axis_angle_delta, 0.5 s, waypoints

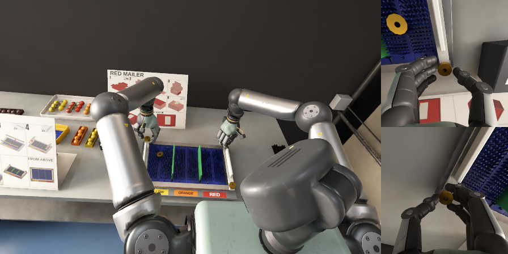R 628 -67 44, -7 0 -100, -51 86 3, 23, tips 0 -18 145, 23 10 146, 0 23 148, -23 11 145. L 634 329 49, -6 1 -100, 17 98 0, 33, tips 0 26 144, 23 -24 146, 0 -25 147, -23 -24 147. Base. Camera -83 214 806, 73 -9 -68, -2 -99 11

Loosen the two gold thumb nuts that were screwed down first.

right position: 0.0 0.0 0.0; gripper: 0.8; thumb: 0.0 0.5 -0.2; index: 0.0 0.0 0.0; middle: 0.0 -1.1 -0.3; ring: 0.0 0.0 0.1
left position: 0.0 0.0 -0.5; rotation: -0.08 0.02 -1.00 14.8; gripper: 3.3; thumb: 0.0 0.0 0.0; index: 0.0 0.0 0.0; middle: 0.0 0.0 0.0; ring: 0.0 0.0 0.0
base: 0.0 0.0 0.0
